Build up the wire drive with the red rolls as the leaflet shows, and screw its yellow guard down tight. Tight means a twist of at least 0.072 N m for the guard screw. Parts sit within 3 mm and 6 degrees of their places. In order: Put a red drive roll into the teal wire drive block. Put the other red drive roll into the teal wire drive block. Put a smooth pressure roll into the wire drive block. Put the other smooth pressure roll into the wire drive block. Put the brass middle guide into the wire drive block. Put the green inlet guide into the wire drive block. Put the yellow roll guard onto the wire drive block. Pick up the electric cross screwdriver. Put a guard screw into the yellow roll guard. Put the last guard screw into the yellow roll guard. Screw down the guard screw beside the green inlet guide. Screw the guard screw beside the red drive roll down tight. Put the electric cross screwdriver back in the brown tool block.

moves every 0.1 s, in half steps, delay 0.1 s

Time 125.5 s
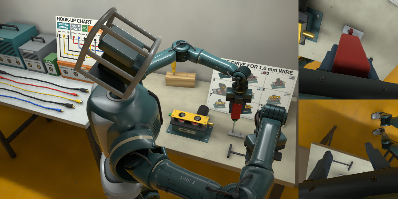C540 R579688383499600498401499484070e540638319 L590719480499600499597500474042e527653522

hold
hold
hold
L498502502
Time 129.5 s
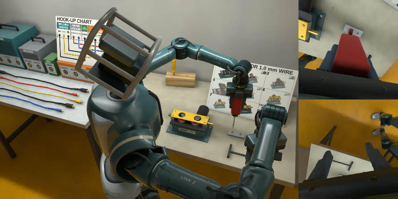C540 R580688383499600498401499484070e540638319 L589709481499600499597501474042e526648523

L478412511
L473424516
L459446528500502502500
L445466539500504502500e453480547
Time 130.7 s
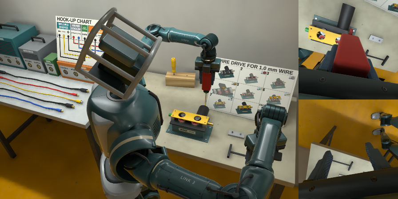C540 R580688383499600498401499484070e540638319 L553688505499600500594500466042e490643551

L422496554500504502500
L419496553500506502500
L421498550500508502500
L421500550500508502500
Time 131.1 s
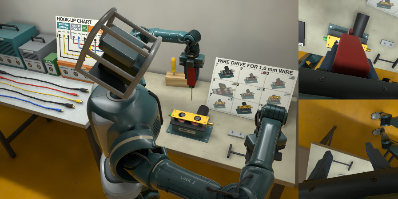C540 R580688383499600498401499484070e540638319 L536688516499600500593501462042e471649557

L419502553500508500500
L419504553500508500500
L417504551500508502500
L421502548500508502500
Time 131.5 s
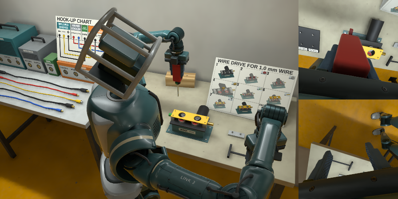C540 R579688383499600498401499484070e540638319 L519689527499600500590501457042e450656557

L431502540500508500500
L443502531500506500500e438534481
L462500521
L476498513500502502500
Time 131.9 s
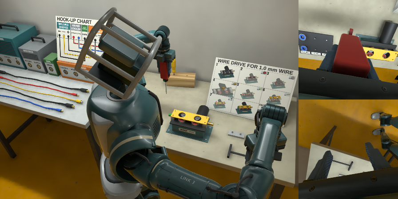C540 R579688383499600498401499484070e540638319 L505689535499600500588501452042e437663554

hold
L497498503
hold
hold
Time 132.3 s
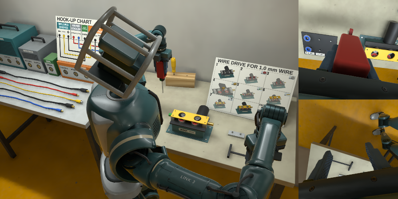C540 R580688383499600498401499484070e540638319 L503690536498600500588502452042e436664553

B502499505
B506498519
B513497537
B518496552
B521495559
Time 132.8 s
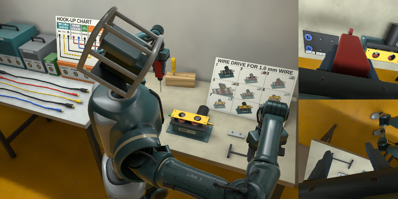C540 R585688391499600498403499477070e554638327 L498689538498600500591501458042e428664550

B520494558
B517495548
B511497533
B505499514
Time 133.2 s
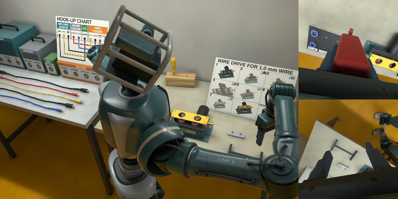C540 R597688411499600498407498462070e574638341 L488690543498600499596501473042e418664544

hold
hold
hold
hold
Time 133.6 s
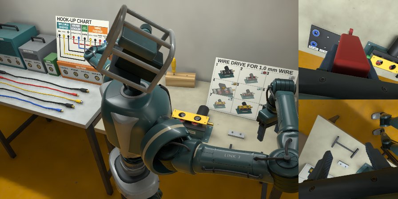C540 R598688412499600498408499461070e574638341 L487689543498600499597501474042e417664544

hold
hold
hold
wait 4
R500502502500500500497
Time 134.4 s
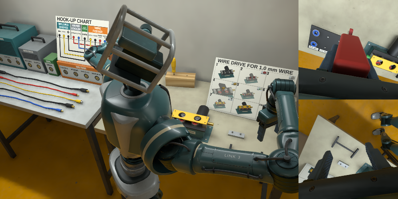C540 R598688412499600498408499461070e574638341 L487690543498600499597502474042e417664544

R501512514500494500500
R501526533500488500494
R501544553500482500500
R502556565500478500494
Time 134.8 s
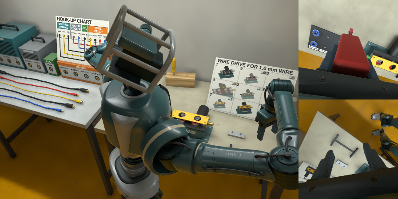C540 R598693419500600498411499454061e577639346 L487690543498600499597502474042e417664544

R502562573500474500500
R502560575500474500493
R502560575502474500500
R502562575502474500494
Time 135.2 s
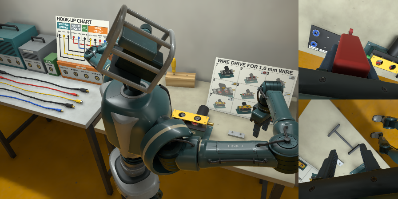C540 R598706434500600497421498438048e582644361 L487690543498600499597502474042e417664544

R502564575502474500500
R500564574502474500493e508528574
R500566576502474500500e504528581
R504564575500474498494e498534582
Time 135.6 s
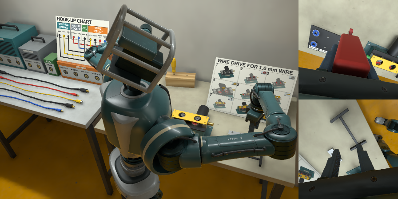C540 R598720450500600498435498424035e584650378 L487690543498600499597502474042e417664544

R504564573500474498500e491540580 Le500500500
R503564571502474500494
R501562571502474500500
R501564569502476500500
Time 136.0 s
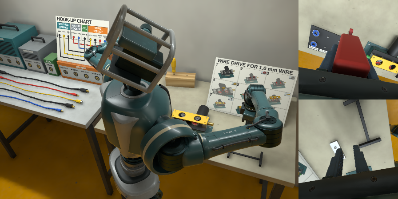C540 R599733465500600498450498413023e582659394 L487690543498600499597501474042e417663544

R501570561502480498500
R500576547502488498500
R499568531
R500558520500500500497
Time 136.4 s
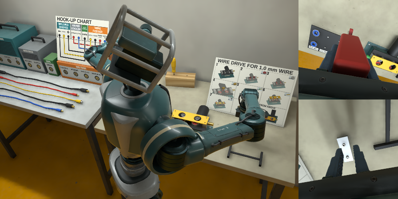C540 R599748476501600498459498409023e576670408 L487690543498600499597502474042e417664544

R503540512
R500528508
R500512502
R500504500
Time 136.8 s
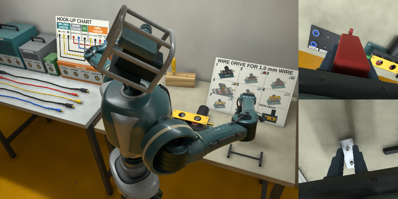C540 R599755478501600498459498409020e573674412 L487690543498600499597502474042e417664544

hold
hold
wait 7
R500502502
R500506502
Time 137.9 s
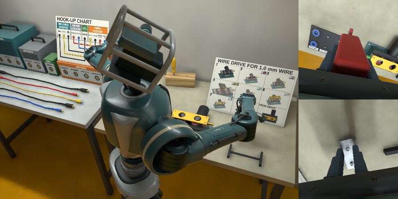C540 R599755478501600498458499409020e573674412 L487690543498600499597502474042e417664544

R498508502
R500510500
R500510500
hold
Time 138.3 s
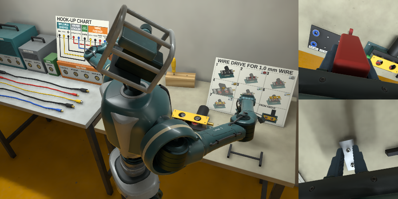C540 R599757478501600498459498409020e572675413 L487690543498600499597502474042e417664544

R502502500
hold
hold
hold
R500500500500500500494
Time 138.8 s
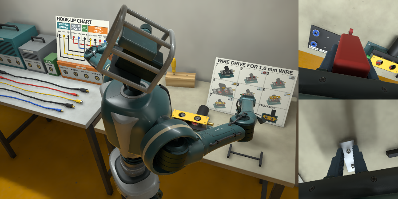C540 R599757478501600498459498409020e572676413 L487690543498600499597502474042e417664544

hold
hold
R498500500500500500496
hold
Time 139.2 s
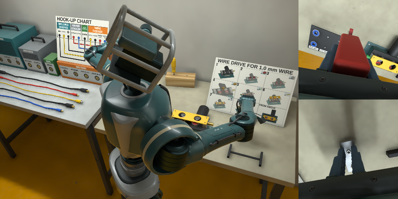C540 R599757478501600498458498409009e571676413 L487690543498600499597502474042e417664544

R500500500500500500497
hold
hold
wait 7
R500484498
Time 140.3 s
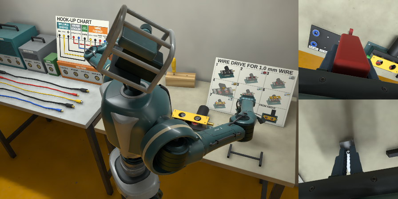C540 R599757478501600498459498409008e571676413 L487690543498600499597502474042e417664544

R500468498
R496450501
R486442503
R474440504
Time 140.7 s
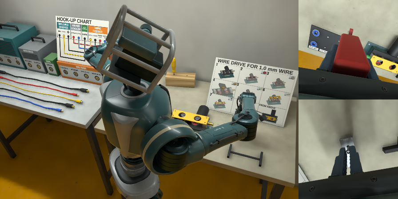C540 R598750478501600498459499409008e574670410 L487690543498600499597502474042e417664544

R460446503500498500500
R449452503
R446454506
R442456507500500500500
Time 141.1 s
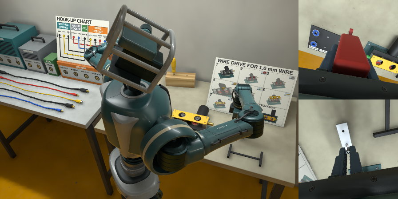C540 R589738479501600498459499409008e577663407 L487690543498600499597502474042e417664544

R442458505
R439466503
R435476504
R429486505
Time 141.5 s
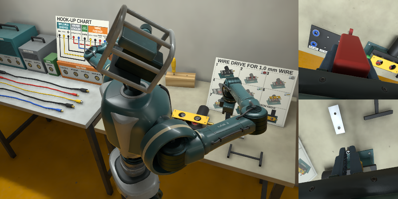C540 R577730480502600498459499409008e578658407 L487690543498600499597502474042e417664544

R428494508
R428498506
R429498503
R443506502e493494514
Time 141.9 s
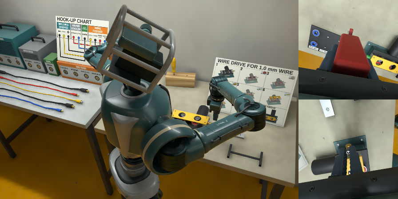C540 R562729482502600498459499409008e576657410 L487690543498600499597502474042e417664544

R459514501
R474518502
R482514502
R492508500
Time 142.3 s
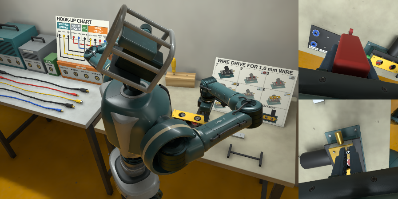C540 R554732482501600498459499409008e575657412 L487690543498600499597502474042e417663544

hold
hold
hold
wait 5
R500500502
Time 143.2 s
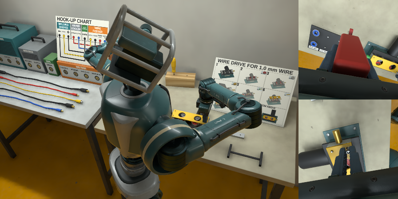C540 R553732482501600498459499409008e575657412 L487690543498600499597502474042e417663544

R501500504
hold
hold
hold
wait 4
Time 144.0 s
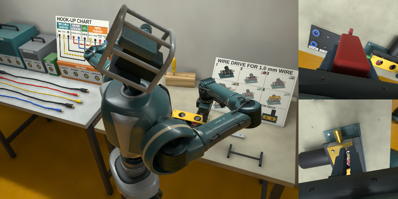C540 R553732483501600498459499409008e575658413 L487690543498600499597502474042e417663544

hold
R498500500
R498502500
R498504500
R500504498
R500504498
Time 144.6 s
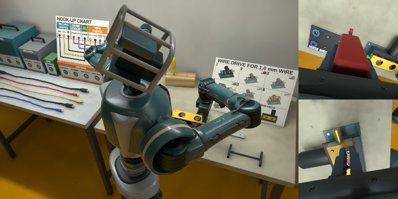C540 R553733483501600498459499409008e574658413 L487690543498600499597502474042e417663544

R500504498
R500504500
hold
hold
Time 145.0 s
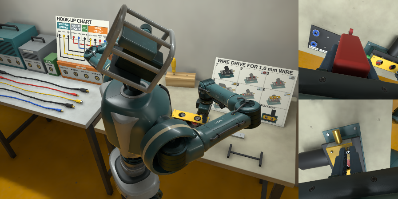C540 R553734483501600498459499409008e574658413 L487690543498600499597502474042e417663544

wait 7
R500502500
hold
R500504500
hold
hold
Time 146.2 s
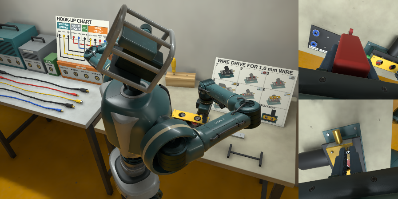C540 R553734483501600498459499409008e574659413 L487690543498600499597502474042e417663544

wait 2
R500502500
hold
R500502500
R500502500
